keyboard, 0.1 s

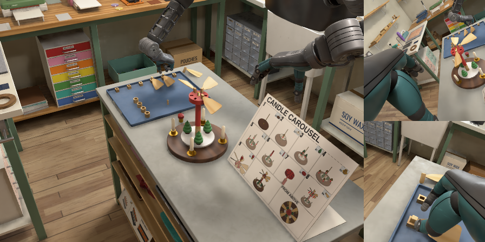R -99 894 1694, -14 96 26, 88 0 47, 9, tips 15 30 124, 15 64 125, 7 44 74, -10 40 66. L 249 496 838, -14 98 11, 77 18 -61, 96, tips 15 12 123, 21 -106 124, 4 -106 125, -13 -107 122. Base. Camera 956, 0 58 81, 100 1 0

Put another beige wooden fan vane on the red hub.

R> a1 f6 w2
